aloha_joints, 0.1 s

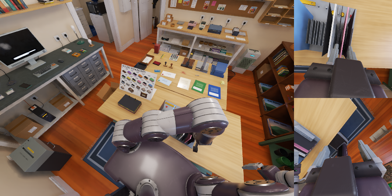R joints 50 12 15 124 0 28 -16, 255 -419 306, 1 -1 -100, -56 -83 0, 94. L joints -57 50 -2 115 88 -25 -33, 374 -129 207, 50 0 -86, 1 -100 1, 30. Torso joints 900. Base. Head 33 54. Camera 2 37 913, 50 32 -81, 54 -84 0
[-1.002, 0.876, -0.029, 2.006, 1.528, -0.438, -0.581, 0.32, 0.868, 0.209, 0.262, 2.164, 0.003, 0.495, -0.278, 1.00, 0.900, 0.000, 0.000, 0.000, 0.573, 0.937]

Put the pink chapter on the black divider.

[-0.917, 1.009, -0.023, 1.864, 1.458, -0.413, -0.592, 0.22, 0.867, 0.210, 0.262, 2.163, 0.003, 0.495, -0.277, 1.00, 0.900, 0.000, 0.000, 0.000, 0.573, 0.937]
